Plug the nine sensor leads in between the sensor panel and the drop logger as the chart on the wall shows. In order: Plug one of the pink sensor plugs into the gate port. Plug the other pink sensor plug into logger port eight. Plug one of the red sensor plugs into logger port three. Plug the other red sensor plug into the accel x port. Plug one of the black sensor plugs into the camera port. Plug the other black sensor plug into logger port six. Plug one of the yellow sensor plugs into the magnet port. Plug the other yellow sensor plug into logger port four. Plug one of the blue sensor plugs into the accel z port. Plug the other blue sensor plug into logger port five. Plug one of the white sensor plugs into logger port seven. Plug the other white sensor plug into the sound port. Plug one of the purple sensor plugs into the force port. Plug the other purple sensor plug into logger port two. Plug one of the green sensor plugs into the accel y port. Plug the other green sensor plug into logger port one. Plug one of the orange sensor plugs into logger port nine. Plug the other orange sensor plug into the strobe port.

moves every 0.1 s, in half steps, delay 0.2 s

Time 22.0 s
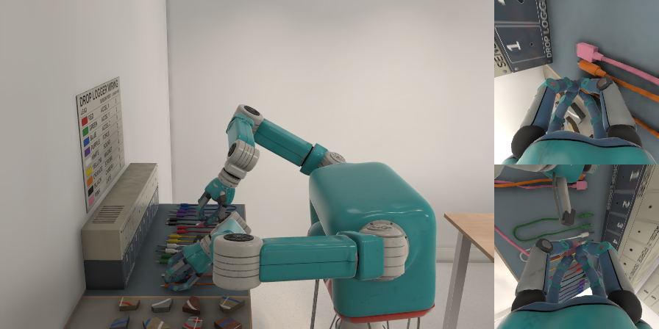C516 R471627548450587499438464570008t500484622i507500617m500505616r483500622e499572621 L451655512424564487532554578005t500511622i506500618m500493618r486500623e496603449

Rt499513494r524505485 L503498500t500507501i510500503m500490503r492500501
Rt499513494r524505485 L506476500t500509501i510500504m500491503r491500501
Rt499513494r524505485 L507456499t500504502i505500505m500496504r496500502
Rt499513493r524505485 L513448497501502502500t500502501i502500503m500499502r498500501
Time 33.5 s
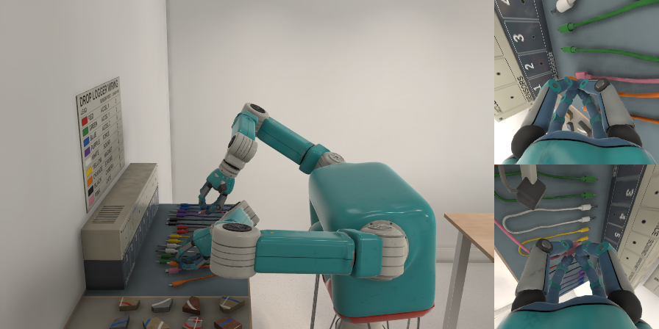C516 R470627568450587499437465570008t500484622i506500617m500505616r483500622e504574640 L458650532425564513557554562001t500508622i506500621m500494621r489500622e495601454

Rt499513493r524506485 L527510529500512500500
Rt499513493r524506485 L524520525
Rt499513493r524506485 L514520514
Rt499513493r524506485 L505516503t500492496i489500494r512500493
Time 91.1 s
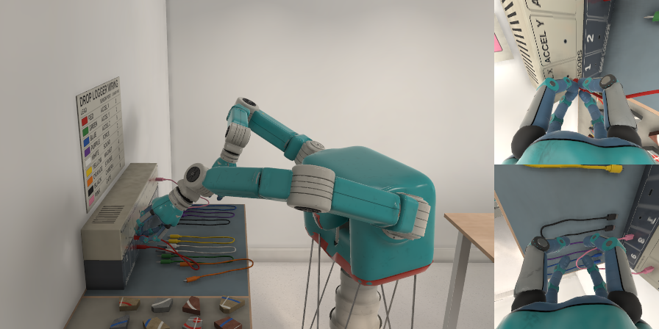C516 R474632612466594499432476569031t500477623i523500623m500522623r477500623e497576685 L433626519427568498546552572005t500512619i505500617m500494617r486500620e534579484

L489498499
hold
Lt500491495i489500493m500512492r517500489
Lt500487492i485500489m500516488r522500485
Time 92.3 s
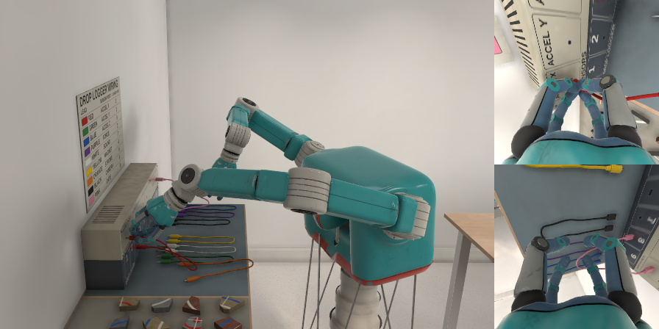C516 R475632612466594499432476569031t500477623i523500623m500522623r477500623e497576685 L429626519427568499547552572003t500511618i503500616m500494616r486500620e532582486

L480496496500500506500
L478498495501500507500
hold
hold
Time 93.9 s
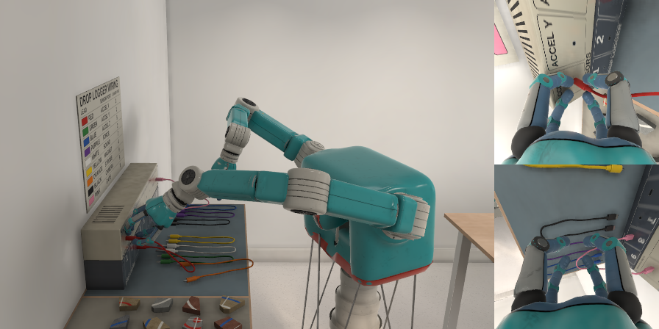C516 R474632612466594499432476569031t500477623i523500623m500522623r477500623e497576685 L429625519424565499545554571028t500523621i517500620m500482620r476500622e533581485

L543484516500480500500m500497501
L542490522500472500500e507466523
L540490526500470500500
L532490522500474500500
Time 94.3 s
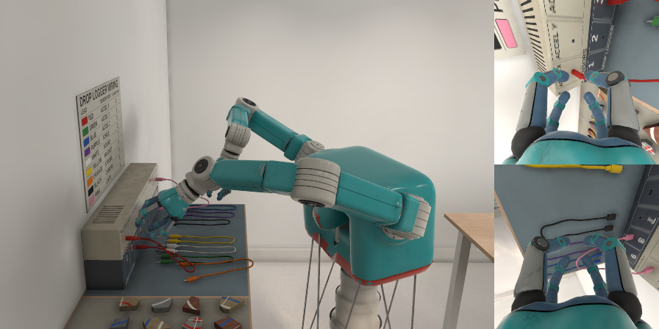C516 R475632612466594499432476569031t500477623i523500623m500522623r477500623e497576685 L438620521424565491537554576037t500525623i525500623m500475623r474500623e537573485

L523494515500480500500
L512496508500488500500
hold
L503498500
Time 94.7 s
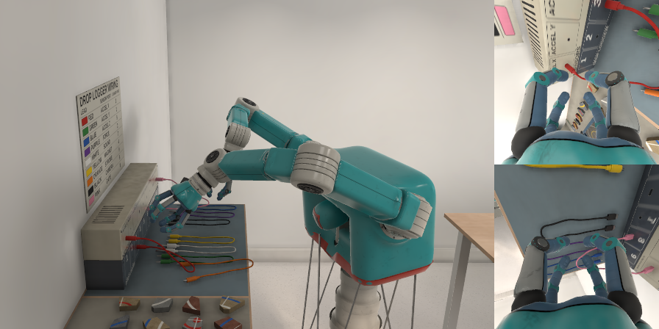C516 R474632612466594499432476569031t500477623i523500623m500522623r477500623e497576685 L444619525427565478523554581038t500525623i525500623m500474623r474500623e536569490

hold
hold
B499500494
B496500483
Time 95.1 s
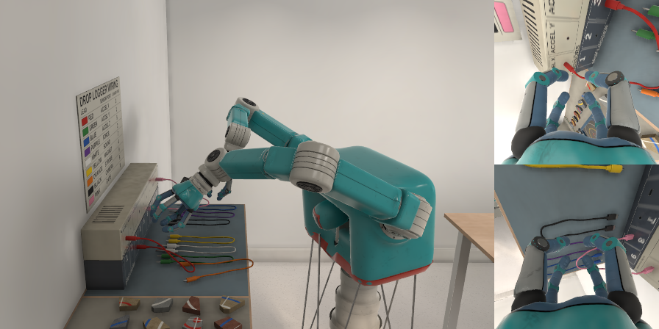C516 R474632612466594499432476569031t500477623i523500623m500522623r477500623e497576685 L444619525427565477522554581038t500525623i525500623m500474623r474500623e536569491

B494500470
R505496503 L504494505 B492499458
B490498448
R500498503 L500498503 B488496438
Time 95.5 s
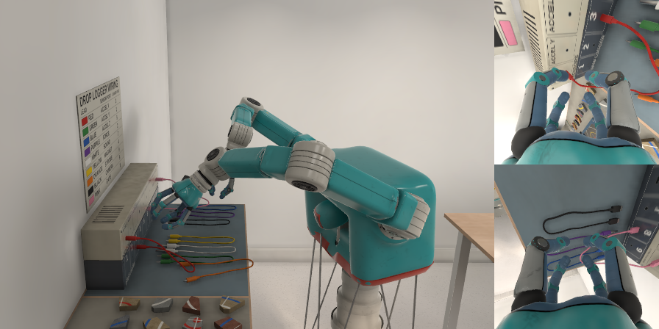C516 R478632617466594501435476572031t500477623i523500623m500522623r477500623e504576689 L444619532426565480526554580038t500525623i525500623m500474623r474500623e533569493

L500498503 B487495429
B486493421
R501498502 B485491414
B485489410
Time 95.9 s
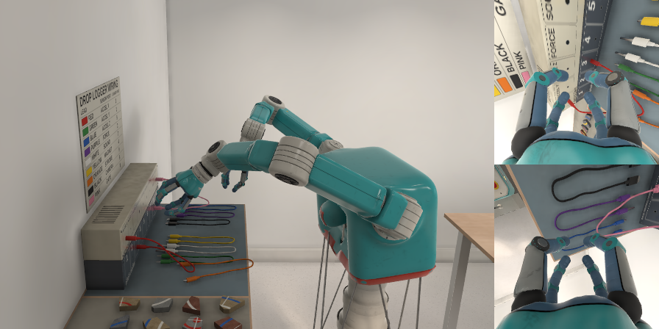C516 R489632634466594506447476581031t500477623i523500623m500522623r477500623e526576701 L442619556424565492538554575038t500525623i525500623m500474623r474500623e525569503

L501496502 B486487409
B487484412
B488482418
B489480426
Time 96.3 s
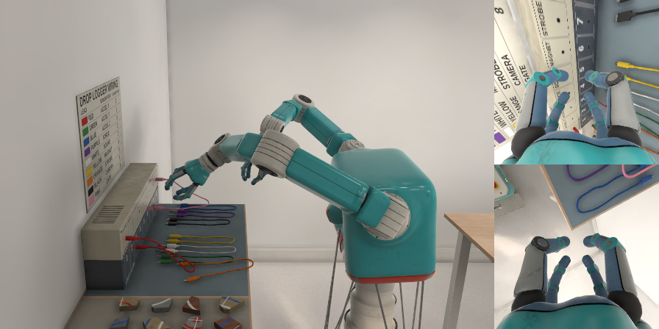C516 R510632656469594513467476591031t500477623i523500623m500522623r477500623e564576713 L446619591424565509554554564038t500525623i525500623m500474623r474500623e513569522

B492478434
B495476443
L500500500 B498474460
hold
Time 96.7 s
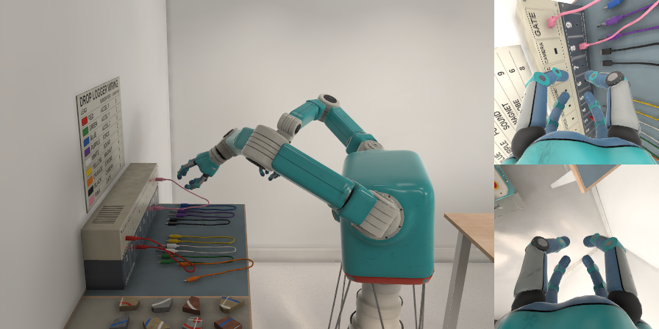C516 R524632666471594517480476595031t500477623i523500623m500522623r477500623e582576715 L452619610426565520562554557038t500525623i525500623m500474623r474500623e510569531

L502496496
R500498500
L502496496501500502500
hold
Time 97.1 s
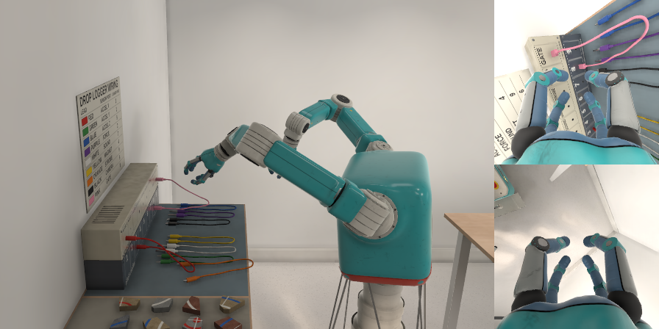C516 R531632671472594519487476596031t500477623i523500623m500522623r477500623e593576716 L455619620428565525566554552038t500525623i525500623m500474623r474500623e507569537

R500498500
hold
hold
hold
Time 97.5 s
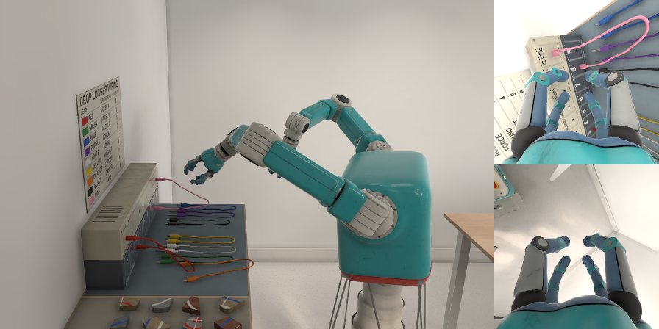C516 R530632671472594519487476596031t500477623i523500623m500522623r477500623e592576716 L455619620428564525566554552038t500525623i525500623m500474623r474500623e507569537

R478502474499492498500 L491502477 B500500500
R453506445500482497500t500504500i496500500m500497500r503500500 L479508450
R446508430500478497500t500512500i488500500m500489500r511500500 L473512428
R436514428499478498500i488500500m500489500 L459516414
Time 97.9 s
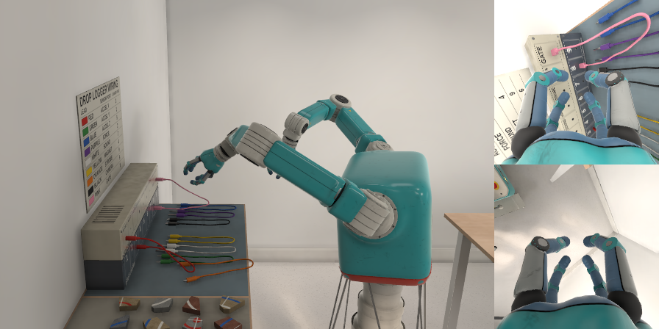C516 R528633668473594518483477596031t500478623i523500623m500522623r477500623e587576713 L454620617428564526567554551038t500525623i525500623m500474623r474500623e507570533

R435518429497478497500t500506500i492500500m500490500r511500500e425506448 L458520410
R442516429500476497500t500504500i494500499r505500500e432506448 L466514416
R445518432500478497500r505500500 L476508444
R443522436497480497500t500506497i490500495m500492496r507500496 L486506475
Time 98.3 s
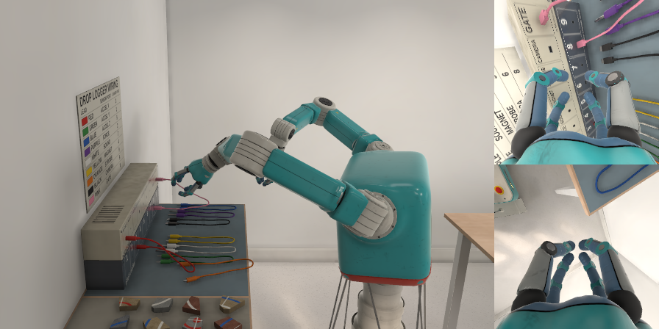C516 R513637651472595512466478591010t500488623i512500624m500512623r487500623e569578702 L445624598428564525566554552038t500525623i525500623m500474623r474500623e504572516

R441522437499478498500t500501500i499500500m500499500r502500500 L496502493
R443520433499478498500
R443518430499478498500t500499501
R440518433499478498500
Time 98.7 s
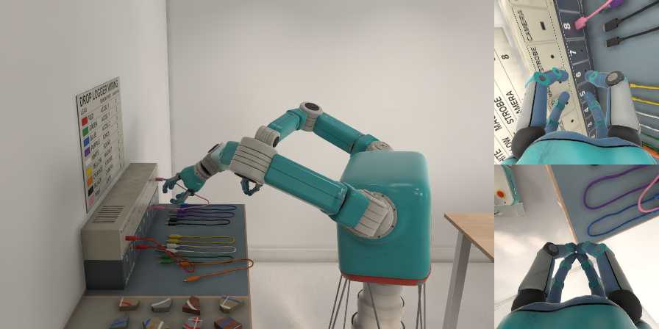C516 R500642637473596507450480584004t500491623i508500622m500509622r491500622e555583689 L442626593428564525566554552038t500525623i525500623m500474623r474500623e504573513

R439516431499476498500
R440512430500476497500
R448510439500482497500
R462516456497486497500
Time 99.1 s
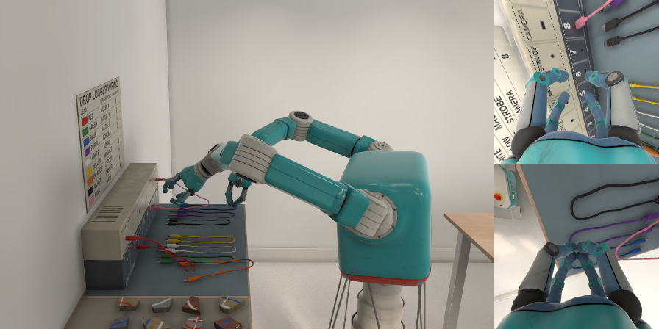C516 R488646623474597502437482576005t500490623i509500623m500509623r490500623e548588678 L442626593428564525566554552038t500525623i525500623m500474623r474500623e504573513

R481532477499492493500
R496542493500498487500
R516534500500500484500
R531518503501500483500
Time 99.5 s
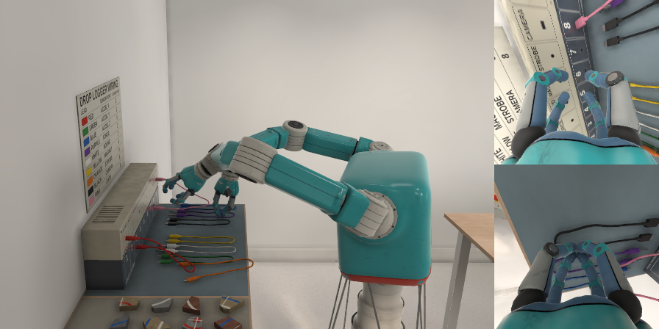C516 R479652613480598499428486568005t500490623i509500623m500509623r490500623e542596663 L442625593428564525566554552038t500525623i525500623m500474623r474500623e504572513

R552506503500500482500
R569504501502500480500
R576504503502500480500
R578506502500500479500
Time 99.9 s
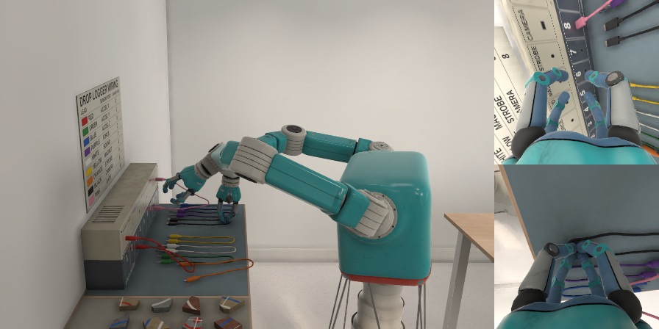C516 R487656613493600499427496568004t500492622i509500623m500509623r492500622e542596666 L442625592428564525566554552038t500525623i525500623m500474623r474500623e504572513

R578514502500500479500t500498501r499500501
R579522504500500479500
R584524503502500477500t500499500e505504522
R576504503502502480500e507496520
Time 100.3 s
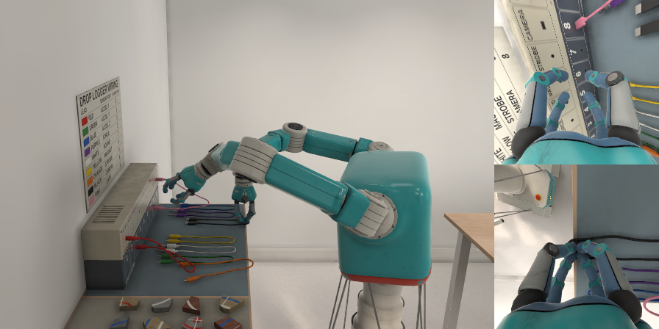C516 R501656614505600500427504568004t500491623i508500622m500508622r491500623e543596671 L442625592428564525566554552038t500525623i525500623m500474623r474500623e504572513

R551474501501500486500t500501500
R521454500501500492500
R496444498
R484446500500500503500t500496500i504500500m500504500r496500500
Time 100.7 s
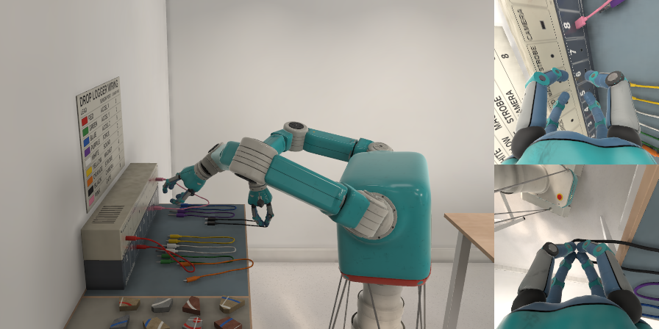C516 R517657614519598501428514568006t500490623i509500623m500509623r490500624e545596675 L442625593428564525566554552038t500525623i525500623m500474623r474500623e504573513

R473464505499500514500t500487500i513500500m500513500r488500500
R464482510498500525500t500487500i513500500m500514500r487500500
R461492512499500533500t500490500i511500500m500511500
R459492514500500537500r494500500
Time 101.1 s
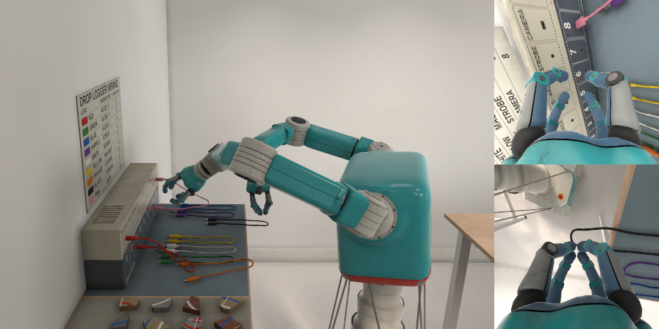C516 R513647615516599500428512569012t500487623i512500623m500512623r487500623e546591675 L442625592428564525566554552038t500525623i525500623m500474623r474500623e504573513

R458492512500500537500
R456490513499500535500
R458488512499500535500
R458488512500500534500
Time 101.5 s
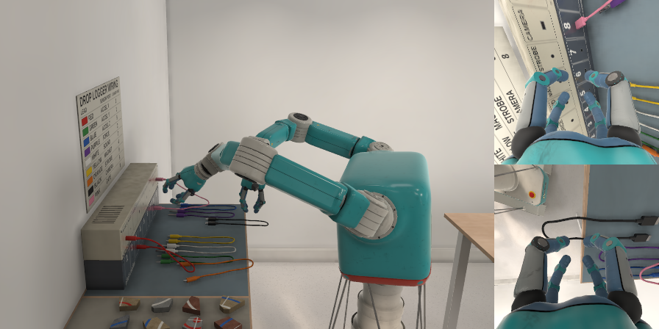C516 R503646618490599500428493569032t500477623i523500623m500523623r477500623e548588679 L442625593428564525566554552038t500525623i525500623m500474623r474500623e504573513

R459488511500500534500
R459488514499500533500
R458488515497500534500
R456490513499500535500
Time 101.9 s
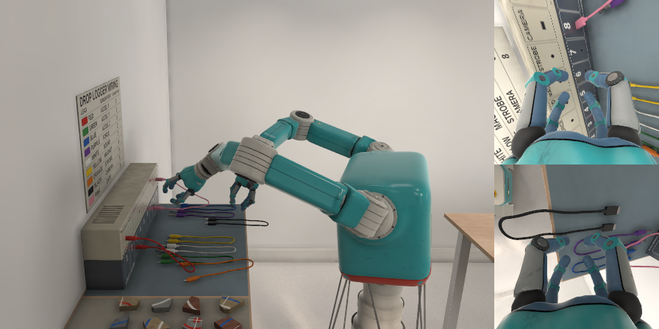C516 R493644620465594499432475568033t500477623i523500623m500523623r477500623e550587682 L442625593428564525566554552038t500525623i525500623m500474623r474500623e504573513

R455490512500500537500
R455492512500500537500e503506510
R458494512499500533500
R467494510498500528500
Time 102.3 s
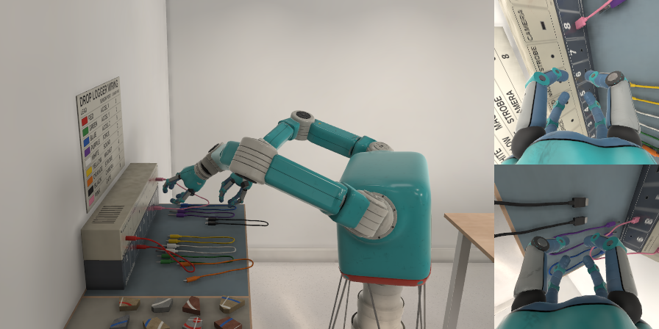C516 R481642624438579498442456569033t500477623i523500623m500523623r477500623e552588686 L442625593428564525566554552038t500525623i525500623m500474623r474500623e504573513

R481496506500500518500
R494496502
hold
hold
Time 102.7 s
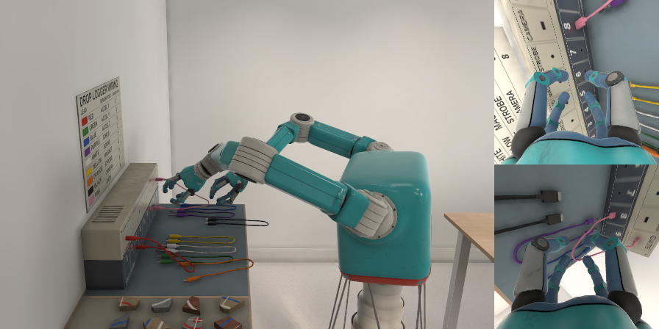C516 R474641626426567497450448569033t500477623i523500623m500523623r477500623e552590687 L442626593428564525566554552038t500525623i525500623m500474623r474500623e504573513

R501506486t500498500i502500500m500503500r498500500
R498518470500502500500
R498528460t500498500i502500500m500502500
R498532460
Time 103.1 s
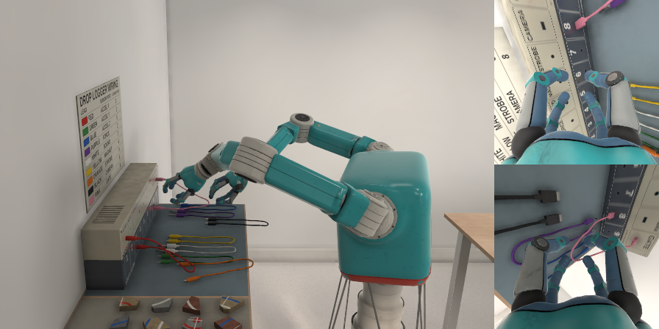C516 R474642624426567498450448569035t500476623i524500623m500524623r476500623e550592685 L442625593428564525566554552038t500525623i525500623m500474623r474500623e504573513

R498530473
R497526490
R497524500
R499520498
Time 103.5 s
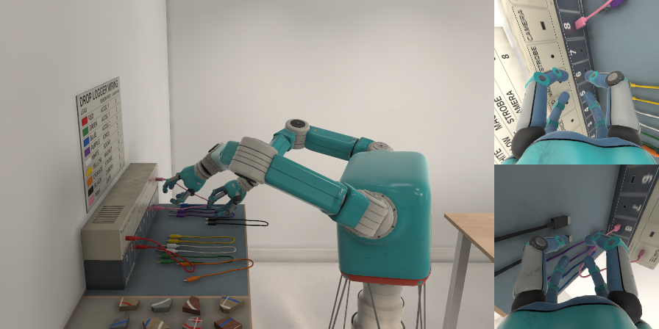C516 R473650617426567498451447569037t500475623i525500623m500526623r475500623e546597680 L442625593428564525566554552038t500525623i525500623m500474623r474500623e504573513

R499512498
Rr499500500
R500506500t500499500
Rr498500500
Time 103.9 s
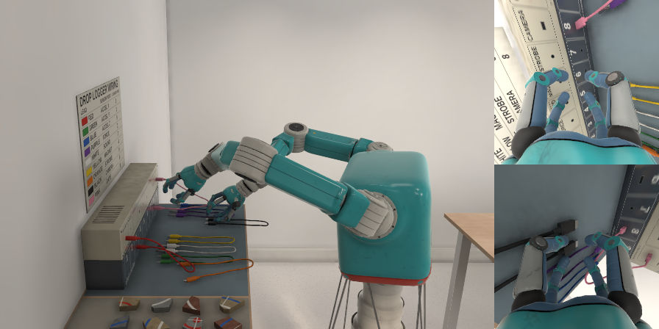C516 R472653617425567498451447569037t500475623i525500623m500526623r476500623e546598679 L442625593428564525566554552038t500525623i525500623m500474623r474500623e504573513

Rt500498500
Rt500497501r497500501
Rr496500501
hold
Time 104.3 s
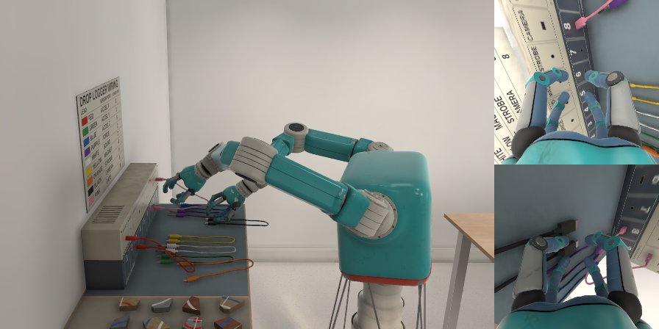C516 R472653617426567498451447569036t500476622i525500623m500526623r476500622e546598679 L442625593428564525566554552038t500525623i525500623m500474623r474500623e504573513

R502508499t500497501
R502510499t500502501i496500500m500496500r501500501
R503512500t500510501i488500500m500488500r510500501
R501512502t500510501
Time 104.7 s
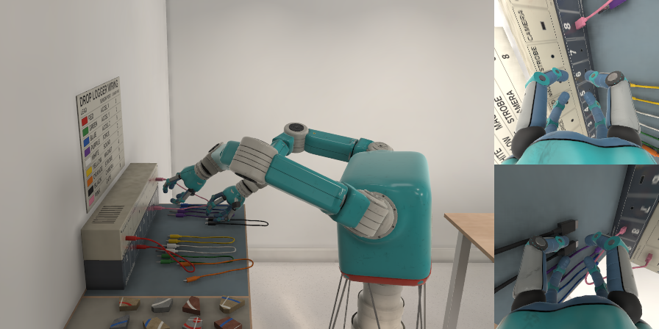C516 R472653617425567498451447569036t500476622i525500623m500526623r476500622e546599679 L442625593428564525566554552038t500525623i525500623m500474623r474500623e504573513

R500510500t500511501i488500500m500488500r510500501
Rt500508496i488500495m500489495r511500495
Rt500524485i471500480m500471480r532500479
Rt500535472i461500462m500461462r545500459
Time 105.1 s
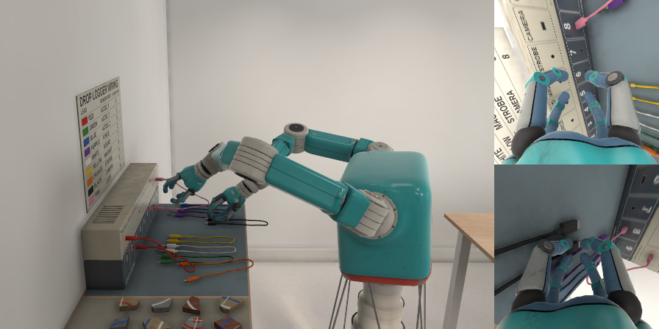C516 R473654617425567498451447569017t500484625i514500623m500514623r482500625e546599679 L442625593428564525566554552038t500525623i525500623m500474623r474500623e504573513

Rt500536471i466500465m500466465r545500456
Rt500536471r546500455
Rm500466465r546500454
hold
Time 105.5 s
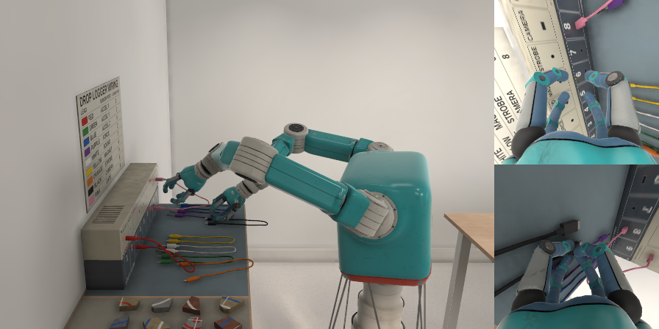C516 R472654617426567498451447569005t500487623i503500618m500505618r483500624e546599679 L442625593428564525566554552038t500525623i525500623m500474623r474500623e504573513

hold
hold
R500506500t500531475i472500471m500469470r544500459
R500504500t500516489i488500490m500486489r528500481
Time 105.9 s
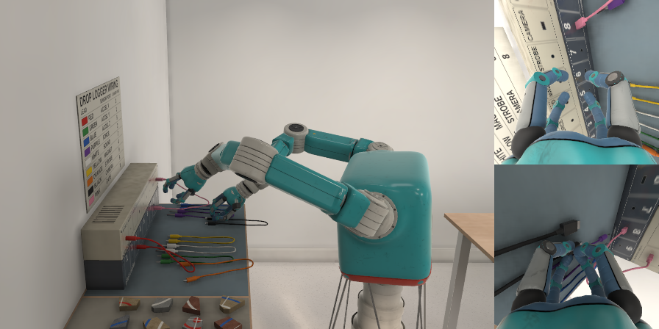C516 R472654617426567498451447569005t500487623i503500618m500505618r483500624e546599679 L442625593428564525566554552038t500525623i525500623m500474623r474500623e504573513

R500502500t500495498i513500503m500510502r503500496
R500500500t500488500i522500505m500520504r492500499
R500498500t500487500m500519504r491500499
R503496500t500490501r489500501
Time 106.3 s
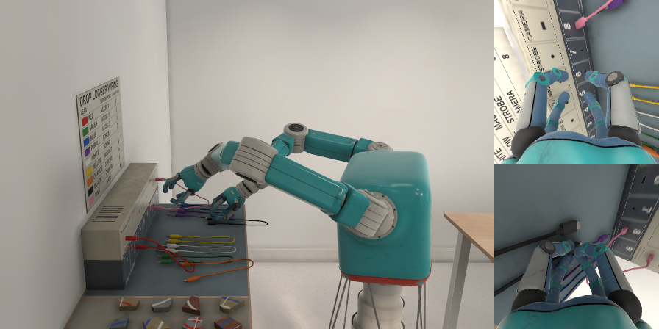C516 R472654617426567498451447569008t500485623i505500618m500507619r482500623e546599679 L442625593428564525566554552038t500525623i525500623m500474623r474500623e504573513

Rt500491501r489500501
Rr490500502
Rt500494502
Rr492500502
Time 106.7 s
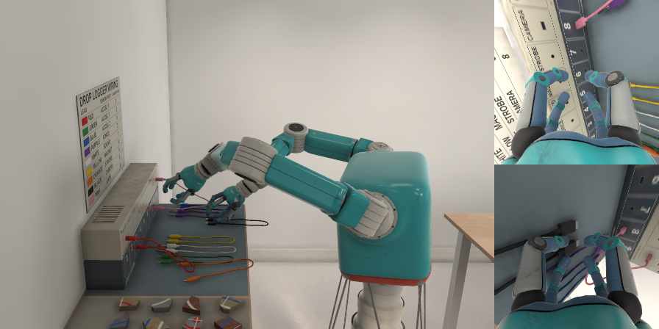C516 R472653617425567498451447569037t500475622i524500623m500525623r476500622e546599679 L442625593428564525566554552038t500525623i525500623m500474623r474500623e504573513

Rr492500502
Rr493500502
Rt500496502
R500502500r493500502
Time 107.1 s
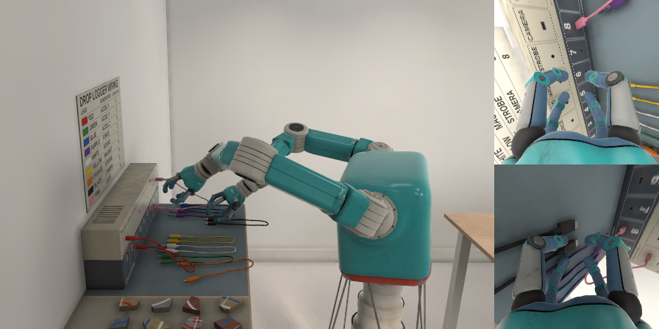C516 R472653617425567498451447569038t500474622i525500623m500526623r474500622e546598679 L442625593428564525566554552038t500525623i525500623m500474623r474500623e504573513

R500500500t500496502r494500502
R500506500r494500503
R500512500500502500500t500502501i497500500m500497500r500500501
R501514502t500512500i489500500m500489500r511500500
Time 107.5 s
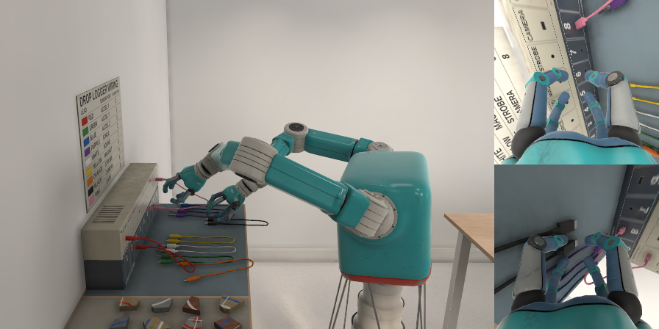C516 R472653616426567498451447569039t500473623i525500623m500526623r473500623e546598679 L442625593428564525566554552038t500525623i525500623m500474623r474500623e504573513

R501516502t500513500r513500500
R500514500t500513500i488500500m500489500r512500500
Rt500507497i491500496m500491496r508500497
Rt500522486i473500482m500473482r529500481
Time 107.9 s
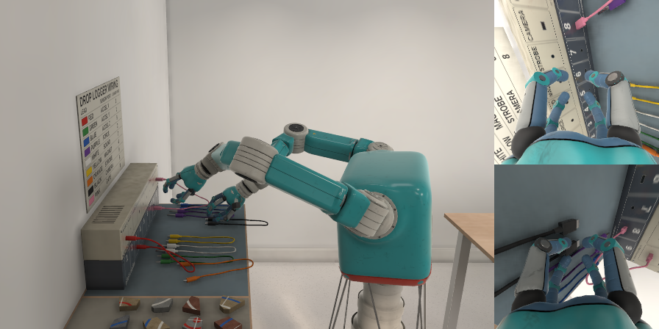C516 R472654617425567499452447570023t500482624i518500623m500519623r481500623e546599679 L442625593428564525566554552038t500525623i525500623m500474623r474500623e504573513

Rt500534473i462500464m500461465r543500462
Rt500536470i465500464m500465464r545500456
Rt500535471i469500468m500467467
Rt500534472m500468468
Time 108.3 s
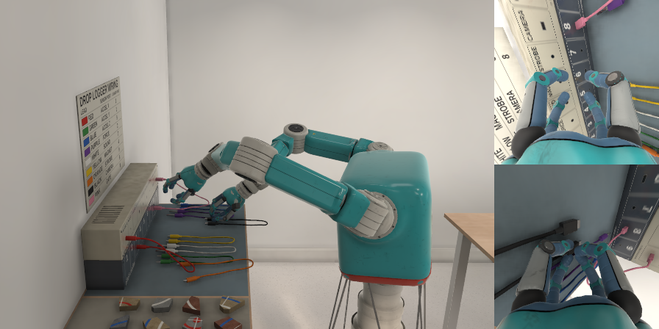C516 R472654617425567499452447569007t500485623i504500617m500506617r483500623e546599679 L442625593428564525566554552038t500525623i525500623m500474623r474500623e504573513

hold
hold
hold
hold
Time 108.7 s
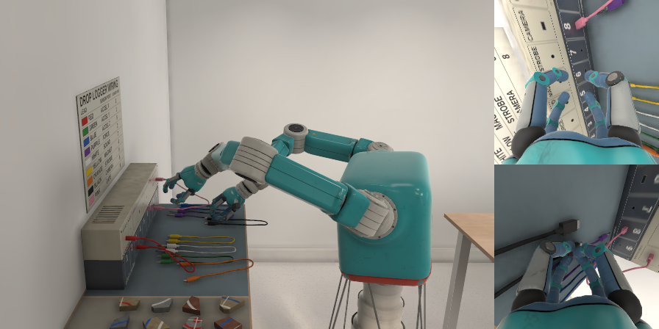C516 R472654617425567499452447569005t500487622i502500617m500506618r482500623e546599679 L442625593428564525566554552038t500525623i525500623m500474623r474500623e504573513

R502494499 Lt500498499i497500499m500503499r503500499
R504478502 Lt500491497i487500496m500512496r512500496
R508462509497502497500 Lt500497499i495500499m500504499r504500499
R510450521498506494500t500528478i475500475m500471475r543500464 L504496499t500491497i487500495m500513495r513500495
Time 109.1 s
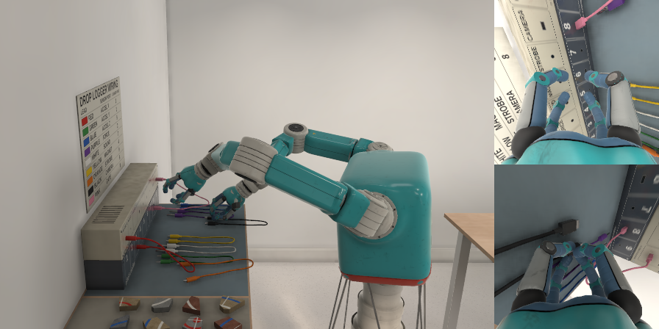C516 R472653617426567499451447569004t500488622i502500617m500506618r482500623e546599679 L442626593428564525566554552036t500524623i524500623m500475623r475500623e504573513

R512450542498514488500t500523484i480500483m500477483r538500473 L516500500500494500500t500503502i505500502m500496502r496500502
R513454562497520484500t500517490i487500491m500484491r531500482 L530506501500486500500i506500502
R514464572497522484500t500516491i489500492m500485492r529500483 L549514505500476500500
R516476571497520484500m500485491 L562520505499470498500e505486543
